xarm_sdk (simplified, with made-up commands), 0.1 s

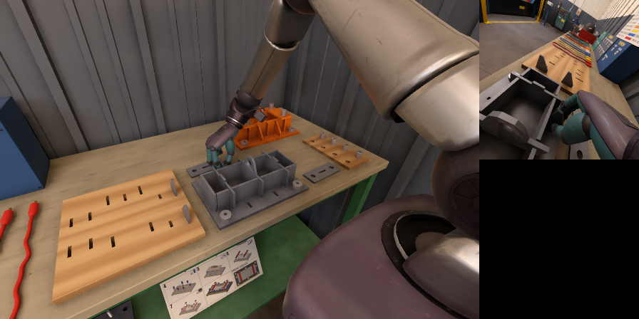R 562 42 26, -15 3 -99, 2 100 3, 1, tips 16 37 124, 25 54 125, 6 53 125, -10 43 56, -22 41 51. Base. Camera 60 273 434, 71 -42 -56, -50 -87 1
arm.set_servo_cartesian([562.3, 41.8, 25.9, 178.5, -8.9, 179.1])
arm.set_gripper_position(11)
arm.move_thumb(16.0, 37.4, 124.1)
arm.move_index(24.5, 54.0, 125.5)
arm.move_middle(6.5, 53.3, 125.2)
arm.move_ring(-10.3, 42.9, 55.6)
arm.move_little(-21.9, 41.4, 51.1)
base.move(0.0, 0.0, 0.0)

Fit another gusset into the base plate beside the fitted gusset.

arm.set_servo_cartesian([560.7, 37.9, 23.0, 175.5, -5.3, 179.5])
arm.set_gripper_position(4)
arm.move_thumb(16.3, 50.8, 119.8)
arm.move_index(22.4, 45.8, 122.6)
arm.move_middle(5.7, 45.9, 121.3)
arm.move_ring(-10.6, 42.8, 55.7)
arm.move_little(-21.5, 41.4, 51.2)
base.move(0.0, -0.1, 0.0)
